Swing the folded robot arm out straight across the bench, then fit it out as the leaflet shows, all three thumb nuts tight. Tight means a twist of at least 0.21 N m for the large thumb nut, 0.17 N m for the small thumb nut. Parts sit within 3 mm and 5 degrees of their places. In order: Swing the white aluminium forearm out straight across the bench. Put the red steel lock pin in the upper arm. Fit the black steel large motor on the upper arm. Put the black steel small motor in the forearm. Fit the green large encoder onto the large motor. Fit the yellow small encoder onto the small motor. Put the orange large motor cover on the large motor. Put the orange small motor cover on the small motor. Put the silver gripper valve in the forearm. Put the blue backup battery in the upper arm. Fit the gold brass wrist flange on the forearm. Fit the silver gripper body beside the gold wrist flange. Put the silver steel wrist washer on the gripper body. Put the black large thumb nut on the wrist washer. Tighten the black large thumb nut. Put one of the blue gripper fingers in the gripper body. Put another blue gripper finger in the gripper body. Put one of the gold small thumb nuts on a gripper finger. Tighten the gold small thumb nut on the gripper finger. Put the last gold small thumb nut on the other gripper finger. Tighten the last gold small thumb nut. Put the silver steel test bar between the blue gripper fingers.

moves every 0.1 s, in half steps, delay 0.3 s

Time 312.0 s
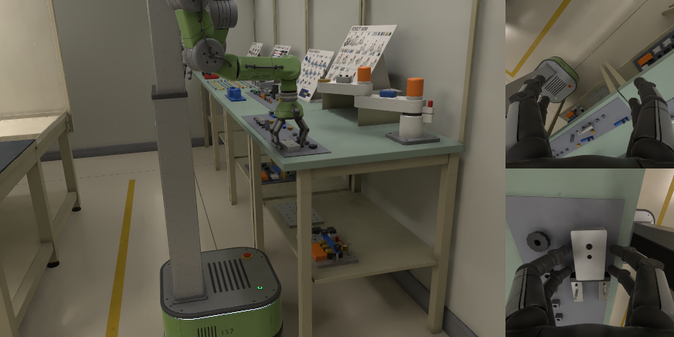C518 R520600624498600502404499473057t519463647i518537646m482537646r482463646e458520584 L427552773502600500551499586126t518574647i518426647m482426647r482574647e454516707

Rt500506500i500495500m500495500r500505500
Rt500511500i500489500m500489500r500511500
Rt500504499i500494499m500494499r500506499
Rt500513497i500480496m500480496r500520496
Rt500502500i500499500m500499500r500501500
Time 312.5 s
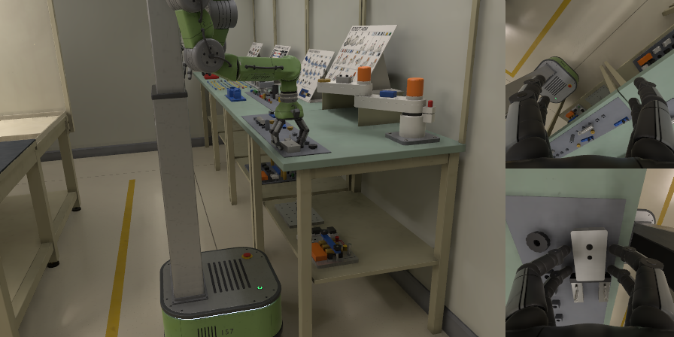C518 R520600624498600502404499473049t519468647i518533646m482533646r482467646e458520584 L427552773502600500551499586126t518574647i518426647m482426647r482574647e454516707

Rt500513497i500484496m500484496r500516496
Rt500523492i500470489m500470489r500531489
Rt500530488i500460482m500460482r500540482
hold
Rr500538483
Rt500527489i500461483r500537484
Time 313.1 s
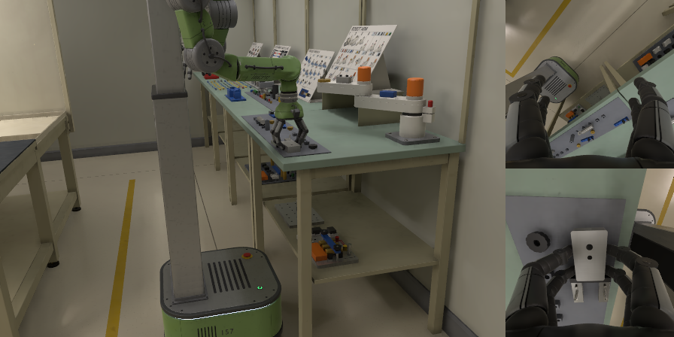C518 R520600624498600502404499473039t519473646i518528646m482528646r482473646e458520584 L427552773502600500551499586126t518574647i518426647m482426647r482574647e454516707

Ri500462483m500462483r500536484
hold
R499494498t500526490i500463484m500463484r500535485e502486499
R499482498e499484498
R500466500e497488497
R500452500e495498495
R500450500e495502495 Le500498500
R499458498
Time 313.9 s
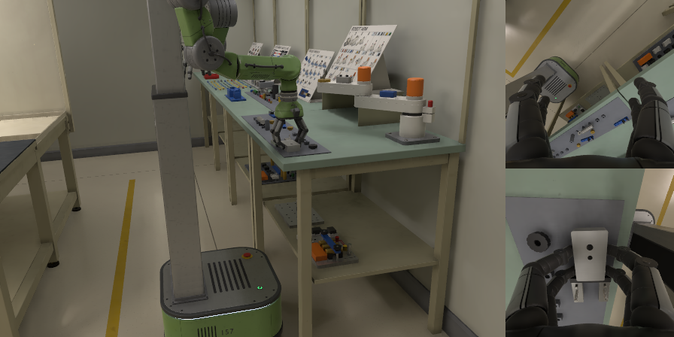C518 R520598624498600502404499473039t519473646i518528646m482528646r482473646e457518584 L427552773502600500551499586126t518574647i518426647m482426647r482574647e454516707

R500472500
hold
hold
R502498499
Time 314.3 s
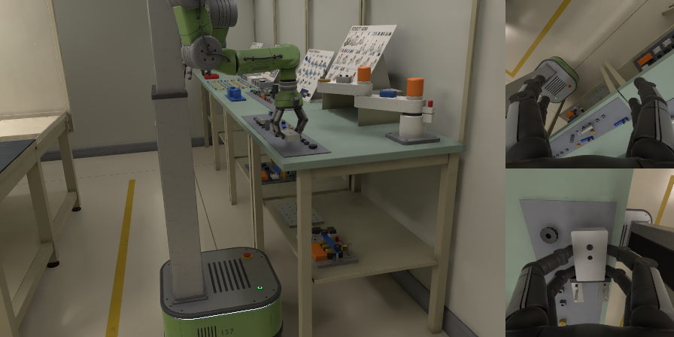C518 R520589624499600502404499473039t519473646i518528646m482528646r482473646e456518583 L427552773502600500551499586126t518574647i518426647m482426647r482574647e454516707

hold
R504492507500498500500
R509482524500496500500
R519466546500494500500
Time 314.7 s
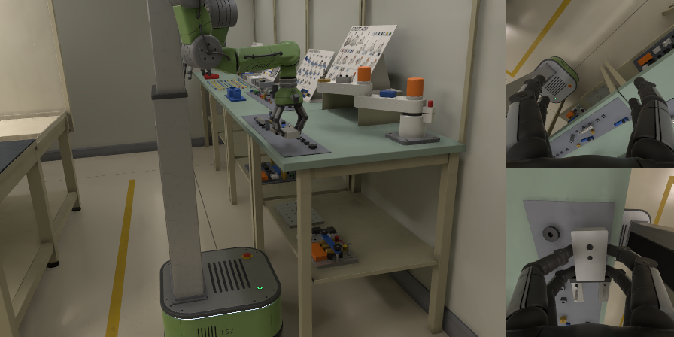C518 R520588624498600502404499473039t519473646i518528646m482528646r482473646e456518583 L427552773502600500551499586126t518574647i518426647m482426647r482574647e454516707

R531452566500490500500
R541440584500484500500
R541436592501482502500
R542434596502482501500
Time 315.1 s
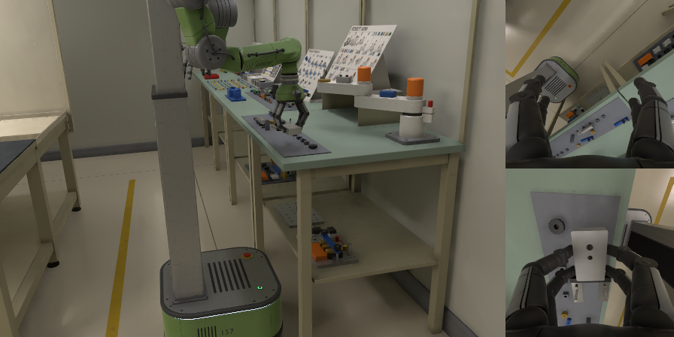C518 R523583631499600501405499470039t519473646i518528646m482528646r482473646e464518586 L427552773502600500551499586126t518574647i518426647m482426647r482574647e454516707

R542434598502480499500
R542434596502478499500e574484577 Le500498500
R542434596502478499500
R542432596502478499500
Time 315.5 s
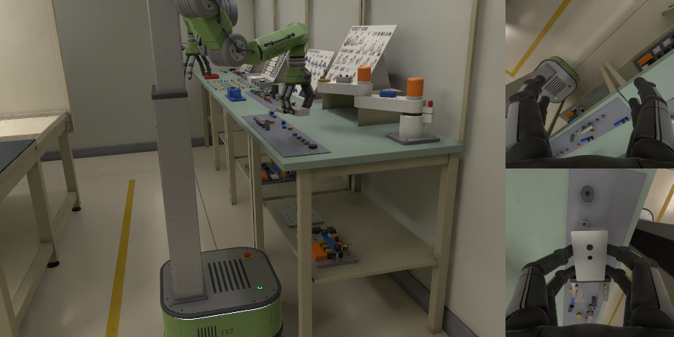C518 R532570651498600501410499457039t519473646i518528646m482528646r482473646e481516599 L427552773502600500551499586126t518574647i518426647m482426647r482574647e454516707

R544432596502478501500
R544430596502480501500
R541428594502480499500
R541430594502480499500
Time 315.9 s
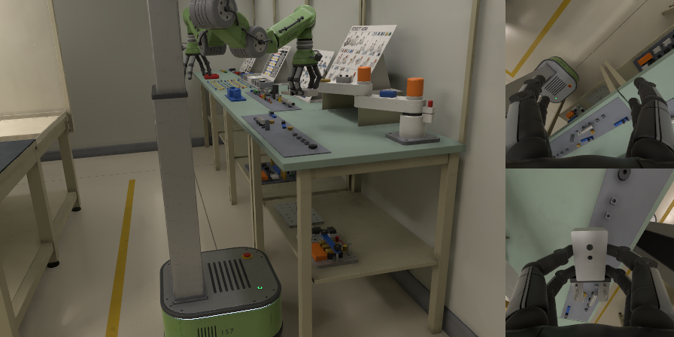C518 R541557671498600500418498443039t519473646i518528646m482528646r482473646e496509616 L427552773502600500551499586126t518574647i518426647m482426647r482574647e454516706

R541436594502482499500
R539450593504484499500
R535470588503488497500
R529490571503492497500
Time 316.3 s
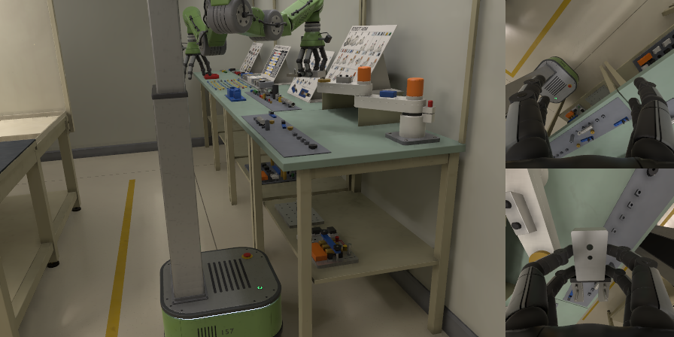C518 R550543692497600499427497432039t519473646i518528646m482528646r482473646e508496635 L427552773502600500551499586126t518574647i518426647m482426647r482574647e454516706

R518502549
R510506526
R503502510504500499500
hold
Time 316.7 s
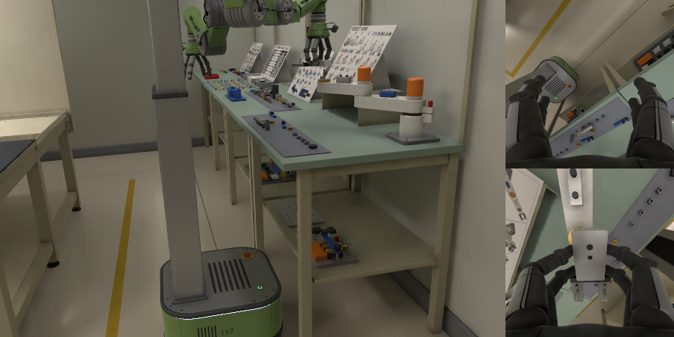C518 R558538709497600499433498426039t519473646i518528646m482528646r482473646e516488648 L427552773501600500551499586126t518574647i518426647m482426647r482574647e454516706

hold
hold
hold
R497502497
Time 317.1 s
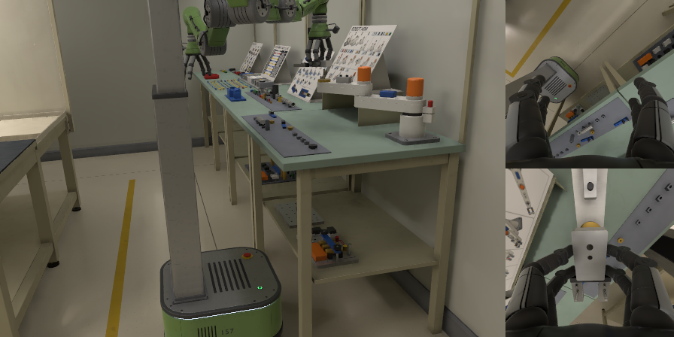C518 R558539712498600500433499426039t519473646i518528646m482528646r482473646e516488649 L427552773502600500551499586126t518574647i518426647m482426647r482574647e454515706

R497504497
R497506497
R497504497
R497506497
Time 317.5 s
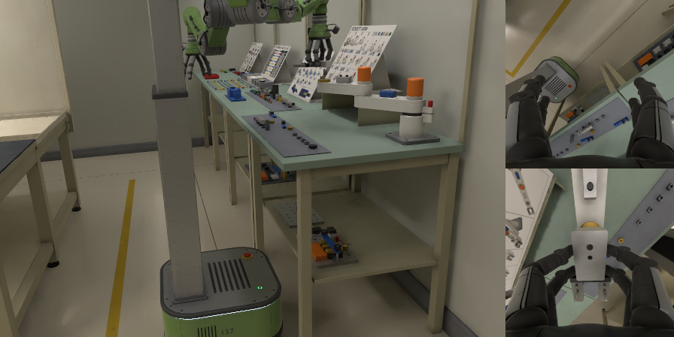C518 R558540712498600501433499426039t519473646i518528646m482528646r482473646e516489649 L427552773502600500551499586126t518574647i518426647m482426647r482574647e454516706

R497506497
R497506497
R497506497
hold
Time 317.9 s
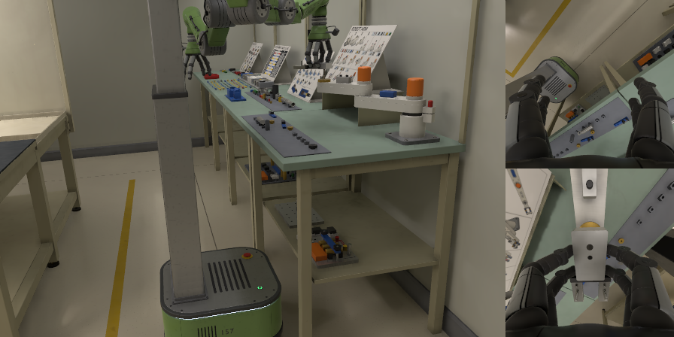C518 R558542712498600501433499426039t519473646i518528646m482528646r482473646e516490649 L427552773502600500551499586126t518574647i518426647m482426647r482574647e454515706

hold
hold
hold
hold
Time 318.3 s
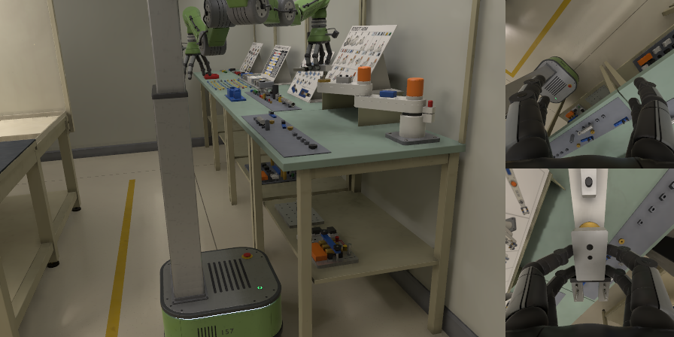C518 R558543712498600501433499426039t519473646i518528646m482528646r482473646e516491649 L427552773501600500551499586126t518574647i518426647m482426647r482574647e454515706

hold
R497494497
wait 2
Rt500525491
hold
R497498497
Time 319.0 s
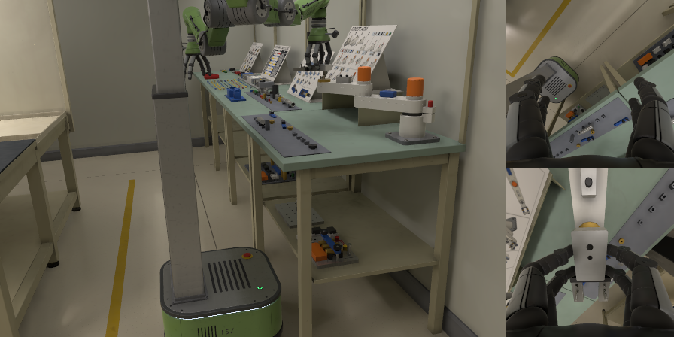C518 R558543712498600501433499426039t519473646i518528646m482528646r482473646e515491649 L427552773502600500551499586126t518574647i518426647m482426647r482574647e454515706

R497506497
R497516497
R498522499
R499524498
R499520496
R497518497
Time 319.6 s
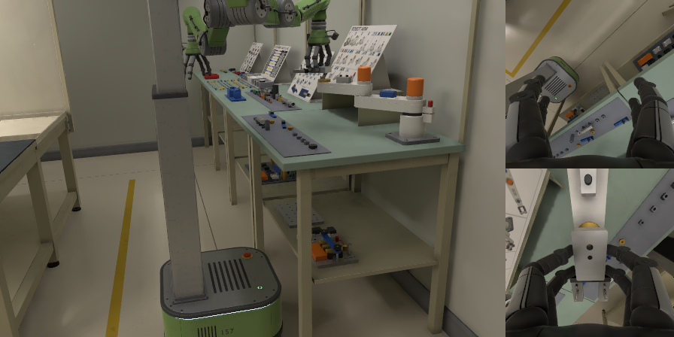C518 R558546712498600501433499426039t519473646i518528646m482528646r482473646e515493649 L427552773502600500551499586126t518574647i518426647m482426647r482574647e454515706

R497512497
R499508496
R499502496500498500500
hold
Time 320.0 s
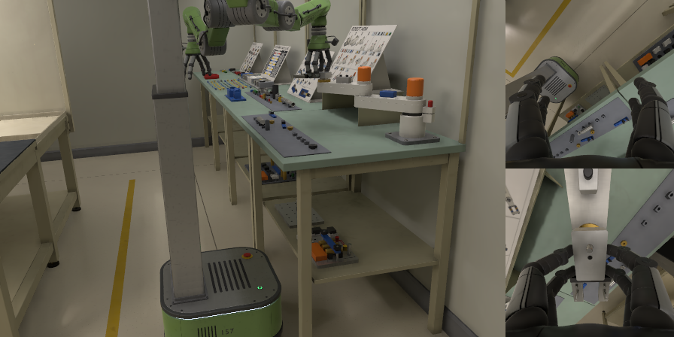C518 R558551712498600500433499426039t519473646i518528646m482528646r482473646e515495648 L427552773502600500551499586126t518574647i518426647m482426647r482574647e454515706

hold
R497500497t499521493i501468488m501469489r501530489
Rt499514497i500473492m500473492r500525492
Rt500495505i500498504m500498504r500500504
Rt500468504i500528505m500528505r500470505
Rt500460501i500539501m500539501r500458501
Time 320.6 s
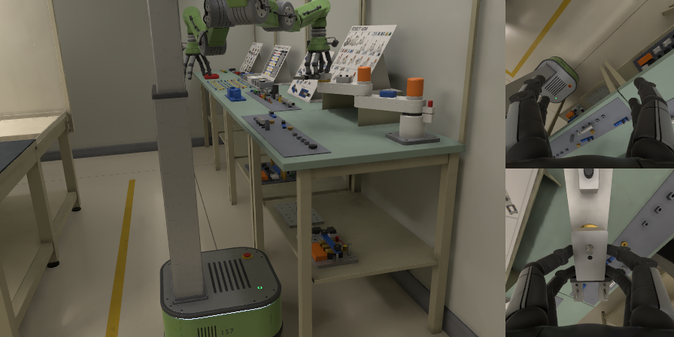C518 R558552712498600500434499425040t518473646i518528646m482528646r482473646e515495648 L427552773502600500551499586126t518574647i518426647m482426647r482574647e454515706

Rt500463497i500542497m500542497
Rt500480496m500526495r500476495
hold
Rt500495498
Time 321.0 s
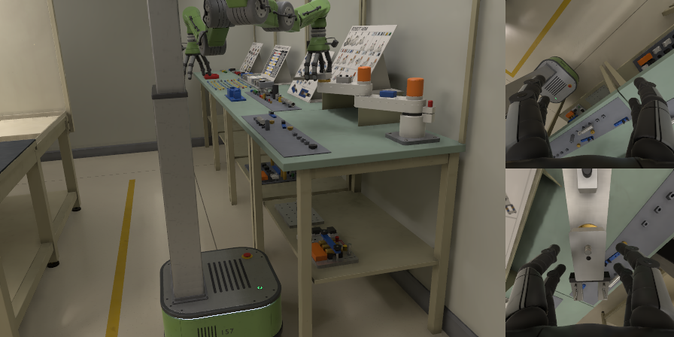C518 R558552712498600500434499425111t518435649i518562650m482562650r482437650e515495648 L427552773502600500551499586126t518574647i518426647m482426647r482574647e454516706

hold
R499496498t500505500i500498500m500498500r500502500
R499478498t500514500i500492500m500492500r500508500
R499458498t500513500i500489500m500489500r500511500
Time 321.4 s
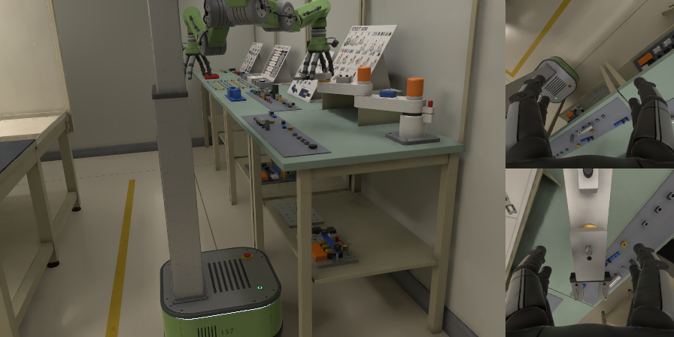C518 R558552711498600500434499425126t518425647i518573647m482574647r482427647e515495648 L427552773502600500551499586126t518574647i518426647m482426647r482574647e454515706

R497442497t500509499i500490499m500490499r500510499
R494440493500498500500t500506499i500490499m500490499r500510499
R482452482500490500500t500505500i500490500m500490500r500510500
R467472470500480500500t500505500i500488500m500489500r500512500
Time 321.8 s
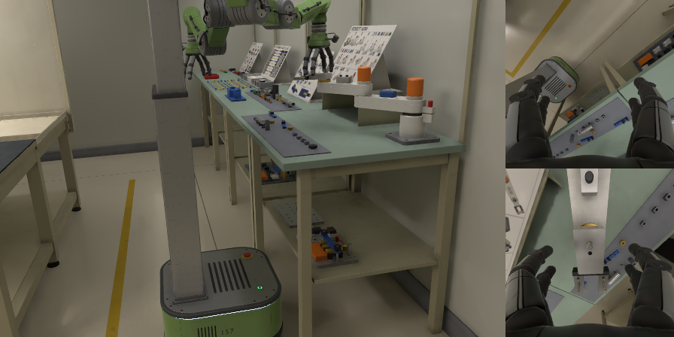C518 R558544712498600501434499425107t518439647i518563647m482563647r482438647e515492648 L427552773502600500551499586126t518574647i518426647m482426647r482574647e454516706

R450500456498458501500t500505500i500488500m500488500r500512500
R436524443498434501500t500506500i500489498m500489498r500511497
R428546435498418501500t500507500i500488492m500488493r500512492
R425560434498410501500t500508500i500488487m500488487r500513486
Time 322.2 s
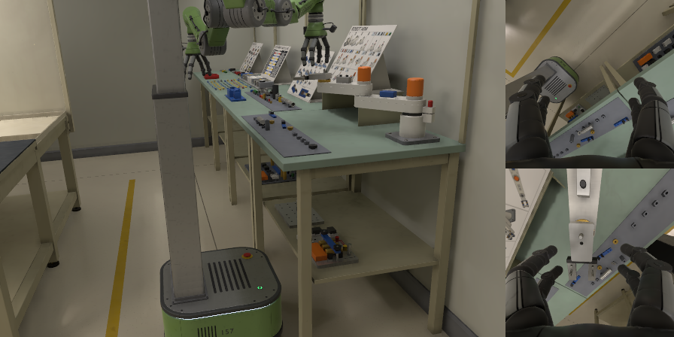C518 R552538706498600501447500415088t518446647i518550647m482551647r482450647e511492643 L427552773502600500551499586126t518574647i518426647m482426647r482574647e454515706

R428568435499408502500t500508498i500488486m500488486r500512487
R432568438499410502500t500509494i500489491m500489490r500511491
R435570440498410501500t500509490i500489495m500489495r500510496
R440570442498410501500t500511487i500490499m500490499r500509499
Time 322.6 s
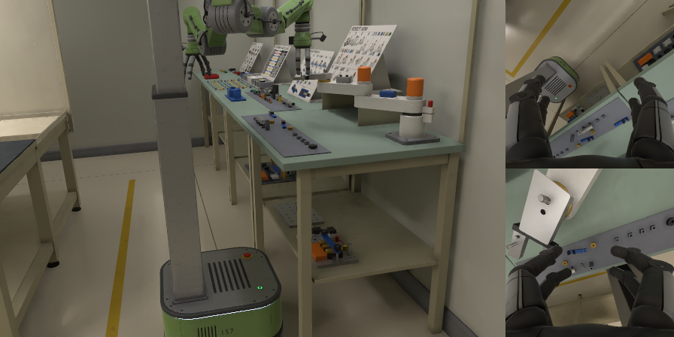C518 R537550692499600500507500400063t518455646i518534635m482534635r482467634e498501628 L427552773502600500551499586126t518574647i518426647m482426647r482574647e454515706

R441570446498410501500t500511490i500494500m500495500r500505500
R442572448500410500500t500509494i500495500m500495500r500505500
R442576448500410500500t500507498m500496500r500504500
R442578448501412502500t500505499
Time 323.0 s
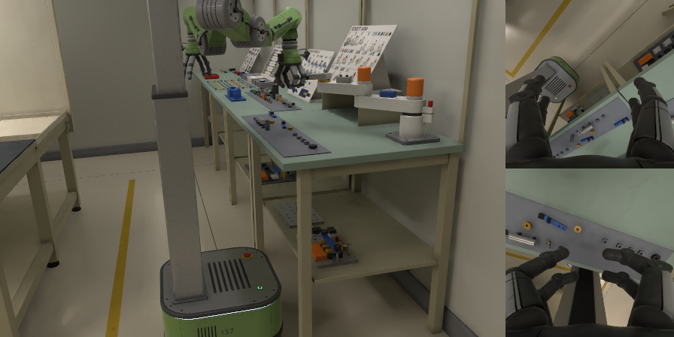C518 R525564679500600498567499426038t518468633i518523631m482523631r482477631e488507614 L427552773502600500551499586126t518574647i518426647m482426647r482574647e454515706

R446574451501424502500t500505500e473506448
R452566455500440500500t500503499m500499499e477504455
R463552465500464500500t500505498i500494497m500494497r500506497e484508465
R476538476t500502500i500499500m500499500r500500499
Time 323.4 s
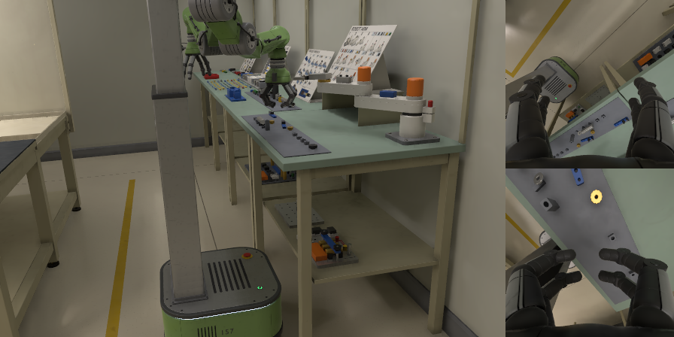C518 R514581669501600498598499480028t518476631i518520631m482520631r482481631e481511601 L427552773502600500551499586126t518574647i518426647m482426647r482574647e454515706

R488518489t500502500i500496499m500497499r500503499
Rt500501501i500502501m500503501r500497501
R499500498500500500500
hold
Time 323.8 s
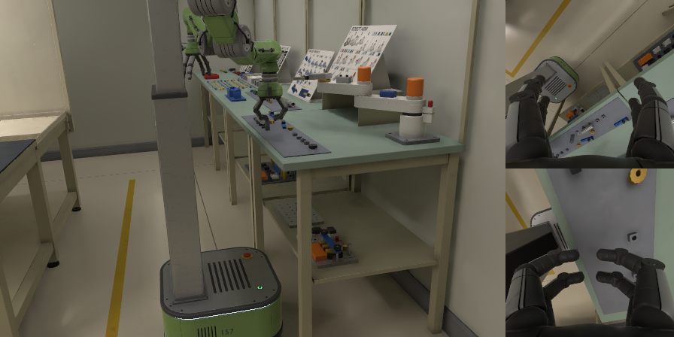C518 R509589664501600498600499495022t518479630i518517630m482517630r482483629e478512596 L427552773502600500551499586126t518574647i518426647m482426647r482574647e454515706

Rm500501501r500499501
hold
R502500499
R504500499
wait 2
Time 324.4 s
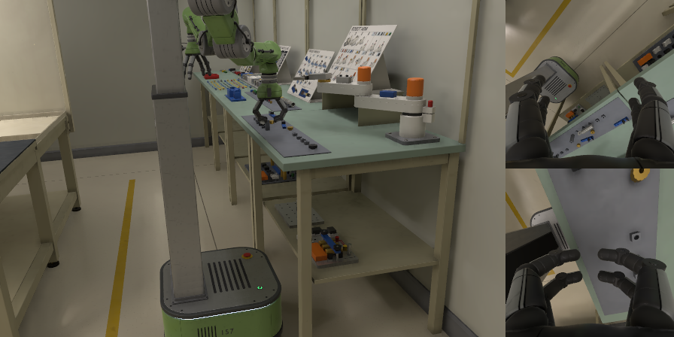C518 R508589664501600498600499496022t518480631i518519630m482519631r482481631e478512596 L427552773502600500551499586126t518574647i518426647m482426647r482574647e454515706

hold
B502502505
B507510518
R500500500 B513521536
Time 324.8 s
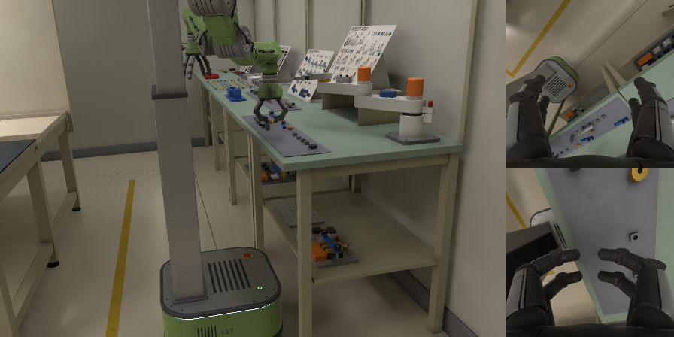C518 R509589664501600498600499495022t518480631i518519630m482519631r482481631e478512596 L427552773502600500551499586126t518574647i518426647m482426647r482574647e454515706

B518531551
B522536560
B523538563
B521535558
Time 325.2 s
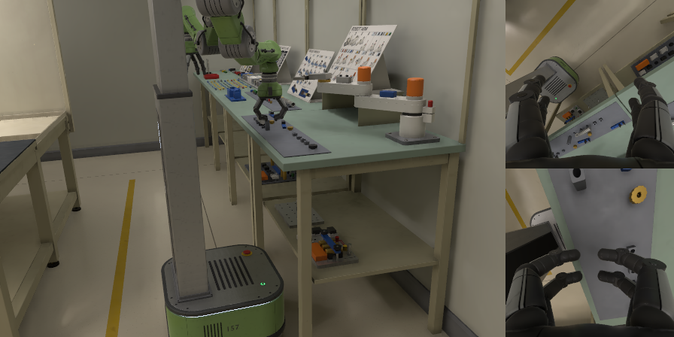C518 R509589677501600499600499505022t518480631i518519630m482519631r482481631e485512607 L417551777502600501543498590126t518574647i518426647m482426647r482574647e451515715

B516527545
B510516528
hold
hold
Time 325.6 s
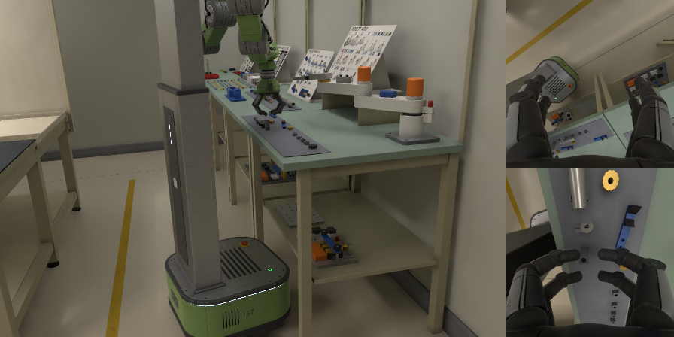C518 R508590705501600497598499521022t518480631i518519630m482519631r482481631e496512630 L401553790501600500527500596126t518574647i518426647m482426647r482574647e444515730

hold
hold
hold
hold
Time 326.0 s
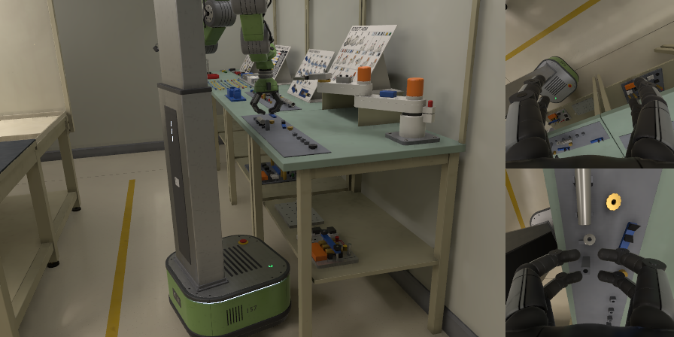C518 R507589705502600499597499523022t518480631i518519630m482519631r482481631e496512632 L398552787502600501525499597126t518574647i518426647m482426647r482574647e443515731

hold
hold
hold
R501504496491500498500
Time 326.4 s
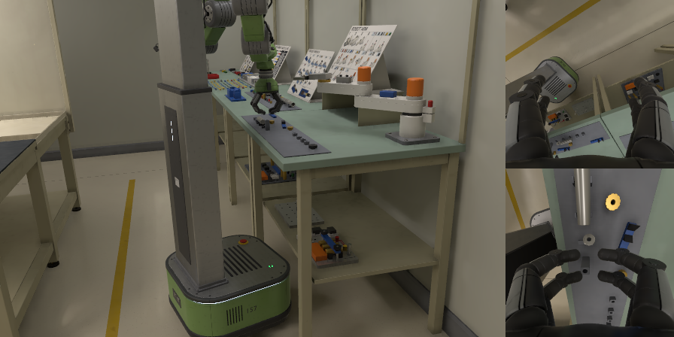C518 R507589707502600498597499523022t518480631i518519630m482519631r482481631e496512633 L398552789502600500525499597126t518574647i518426647m482426647r482574647e443515732

R500508500478500496500
R500512506469500494500
R498514507464500491500
R498516507460500491500
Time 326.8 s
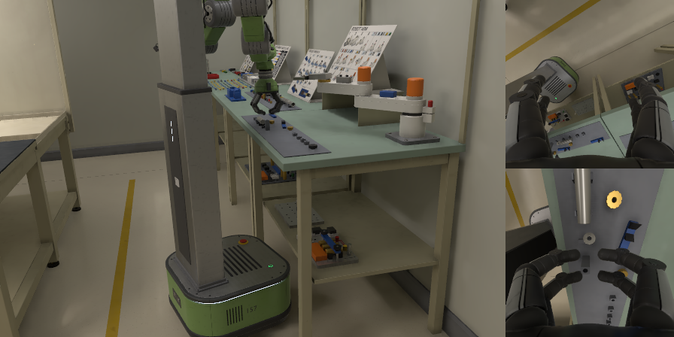C518 R507590706503600491597499523022t518480631i518519630m482519631r482481631e497512637 L398552788502600501525499597126t518574647i518426647m482426647r482574647e443515732

R497518505458500491500
R497518505456500490500
R499516504458500491500
R500514506467500493500
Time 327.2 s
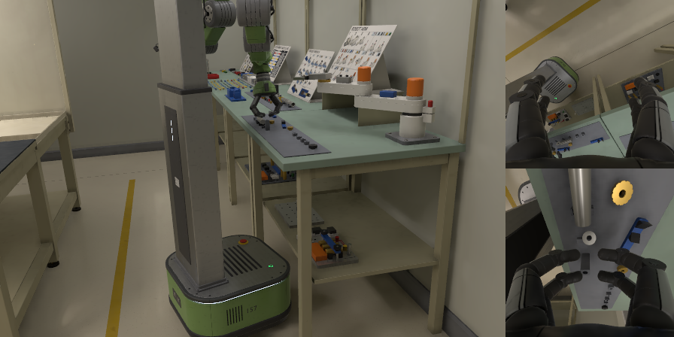C518 R507593707509592463597500523022t518480631i518519630m482519631r482481631e498511657 L398552789502600500525499597126t518574647i518426647m482426647r482574647e443515732

R500516506477500494500
R499514502
R498512501
Re499528490
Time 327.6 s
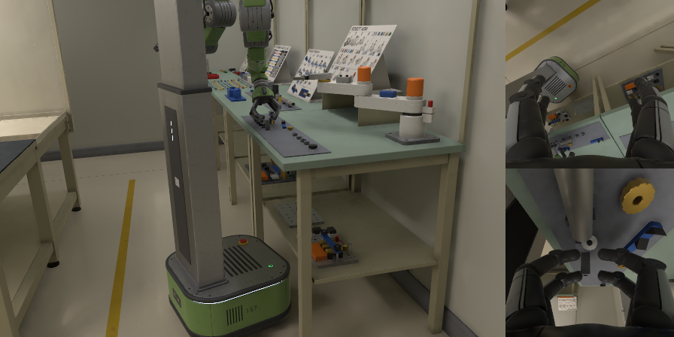C518 R507596707514579440597500523022t518480631i518519630m482519631r482481631e497508678 L399552788501600500525499597126t518574647i518426647m482426647r482574647e443515732

Re499526490
R499500498500500500500e500520492 Le499498502
R500500500
hold
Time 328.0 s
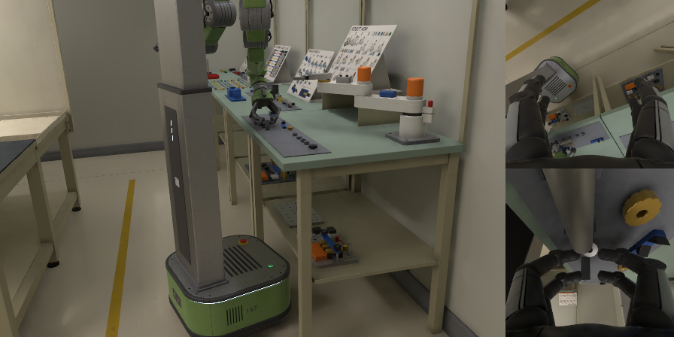C518 R507598708514578440597500523022t518480631i518519630m482519631r482481631e497509679 L399552788502600500525499597126t518574647i518426647m482426647r482574647e443515732

hold
R500504494
R502508491
R502508491
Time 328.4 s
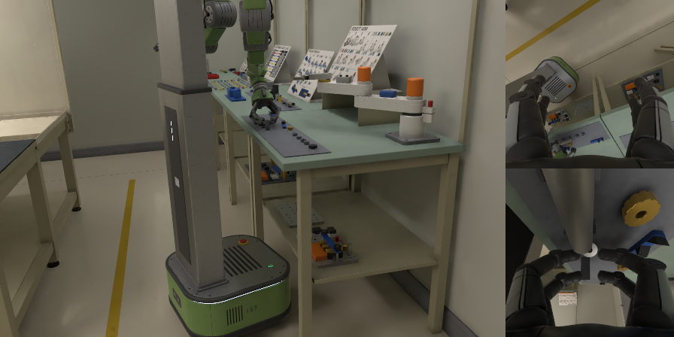C518 R507598708514578439597500523022t518480631i518519630m482519631r482481631e497512679 L399552788502600500525499597126t518574647i518426647m482426647r482574647e443515732

R502504493
R501502496
hold
hold
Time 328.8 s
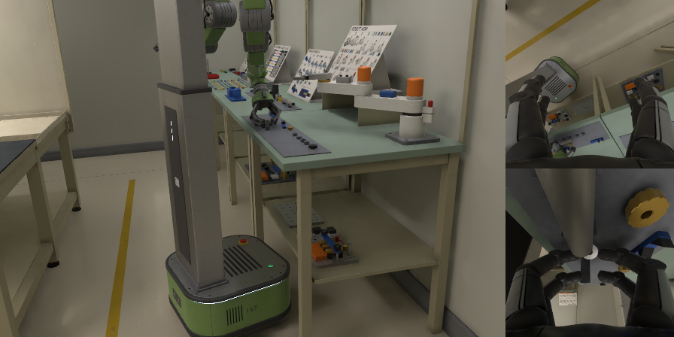C518 R507599707514578439597500523022t518481630i518519630m482519631r482481631e497512678 L399552788502600500525499597126t518574647i518426647m482426647r482574647e443515732

Rt500503501i500498501m500497500r500503500
Rt500505501i500496501m500495500r500505500
Ri500495500m500495500r500505500
Rt500499501i500499500m500495500r500505500
Rt500498500i500500499m500495500r500505500
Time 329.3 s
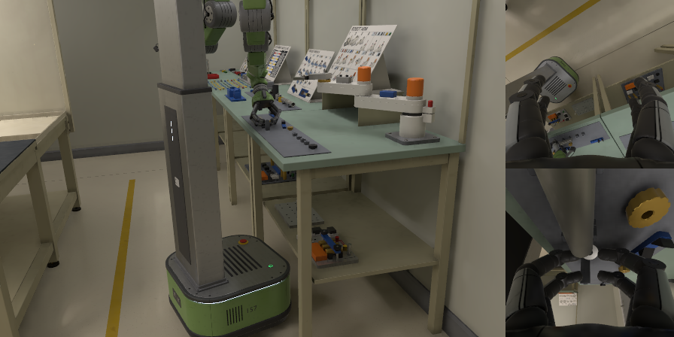C518 R507599707514578439597500523019t518483630i518518631m482517631r482483631e497512678 L398552788502600500525499597126t518574647i518426647m482426647r482574647e443515732

Rm500495500r500505500
Rm500495500r500505500
Rm500495500r500505500
Rm500495500r500505500
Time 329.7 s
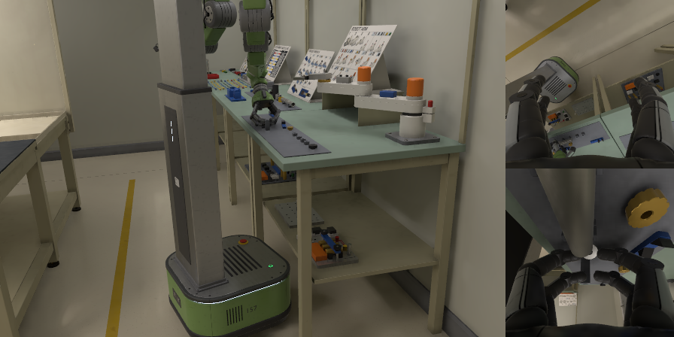C518 R507599707514578440597500523019t518482630i518518631m482511631r482489631e497512678 L398552788502600500525499597126t518574647i518426647m482426647r482574647e443515732

Rt500501500i500498499m500499499r500501499
Rt500504499i500495498m500497497r500503497
Ri500494498m500496497r500504497
Rt500505499i500494498m500495497r500505497
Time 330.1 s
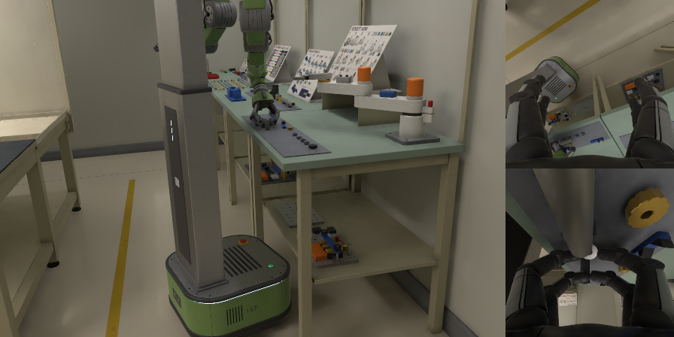C518 R507599707514578440597500523018t518483630i518517630m482506630r482494629e497512678 L398552788502600500525499597126t518574647i518426647m482426647r482574647e443515732

Rm500496498r500504498
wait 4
R501498498
R500494500
R501490502t500505498i500492497m500495498r500505498
R501488502502500501500t500506497i500490496m500493497r500507497
R499486496513500502500
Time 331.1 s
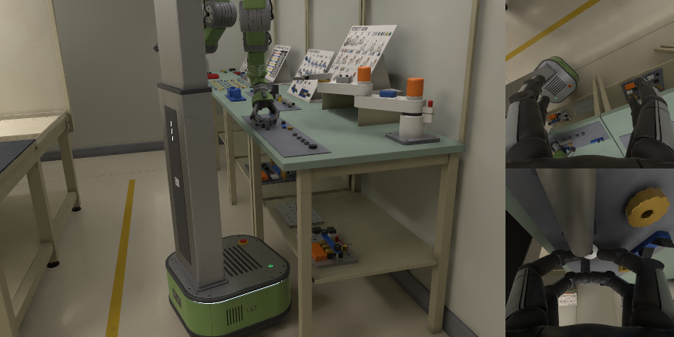C518 R507599707514578439597500523018t518484631i518517631m482506629r482494629e497512678 L398552788502600500525499597126t518574647i518426647m482426647r482574647e443515732

R500484494526500505500t500507497i500489495m500492496r500508496
R501484489536500509500
R502484491538500510500
R502482491540500509500
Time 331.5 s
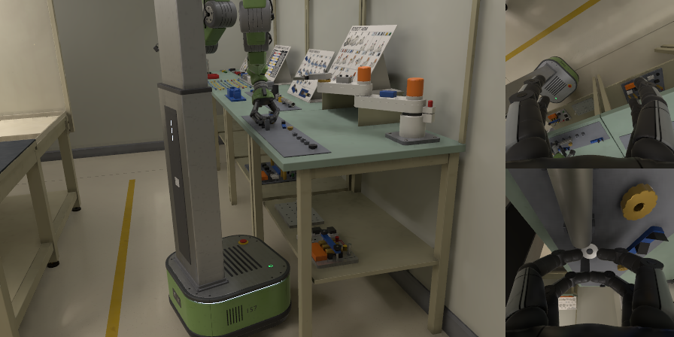C518 R507597707513584447597500523017t518484631i518517631m482506630r482494630e497513669 L399552789502600500525499597126t518574647i518426647m482426647r482574647e443515732

R502484493540500509500
R500486494538500508500
R501486496535500507500
R501488496531500506500
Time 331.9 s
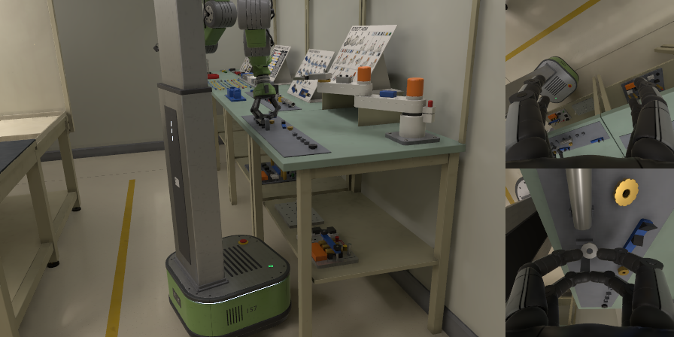C518 R507594706506596474597500523017t518484631i518517631m482506630r482494630e498516648 L399552788502600500525499597126t518574647i518426647m482426647r482574647e443515732

R501490496524500506500
R501496498514500504500
R501500498
hold
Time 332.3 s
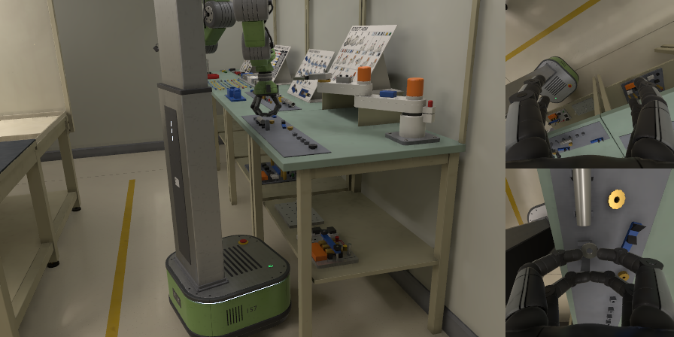C518 R507592706502600496597499523017t518484631i518517631m482506630r482494630e497517633 L398552788502600500525499597126t518574647i518426647m482426647r482574647e443515732

hold
R502486516500512500500
R508472535500526500500
R516454558500546500500
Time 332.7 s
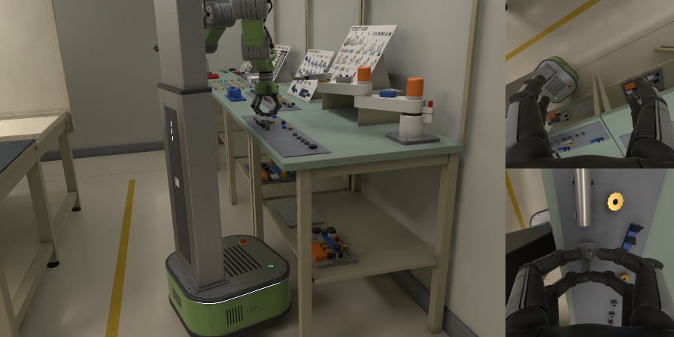C518 R507592706501600498597499523017t518484631i518517631m482506630r482494630e496517632 L398552788502600500525499597126t518574647i518426647m482426647r482574647e443515732

R525440572500562500500
R531430581500576500500
R537430579500586500500
R540432574500588500500t500508495
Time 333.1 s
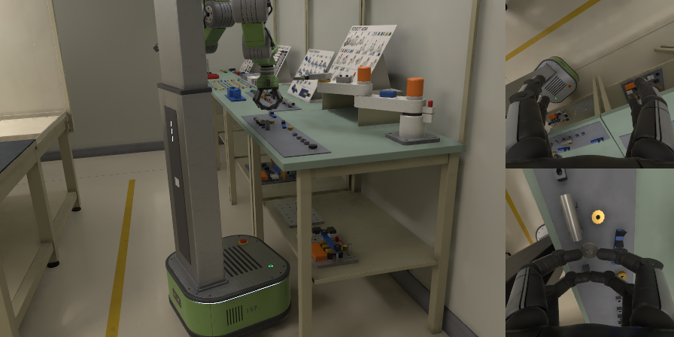C518 R510583717501600498600499492017t518484631i518517631m482506630r482494630e498516643 L398552788502600500525499597126t518574647i518426647m482426647r482574647e443515732

R542434567501588498500
R545434562501588498500
R547438557500588500500
R551442556500588500500
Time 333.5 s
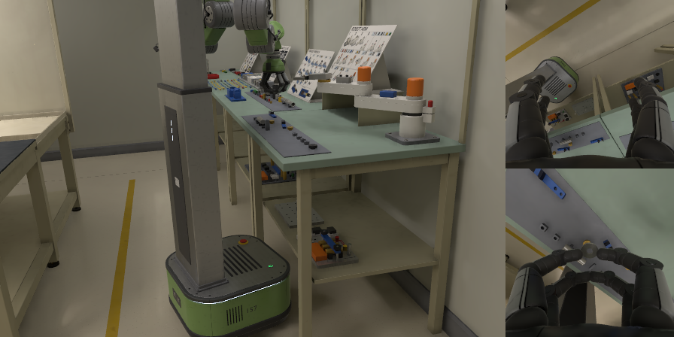C518 R517569733500600498575499434017t518484631i518517631m482506630r482494630e502511660 L399552788502600500525499597126t518574647i518426647m482426647r482574647e443515732

R554444557502588499500
R556444557502588499500
R558446556499586498500
R557452554500576500500
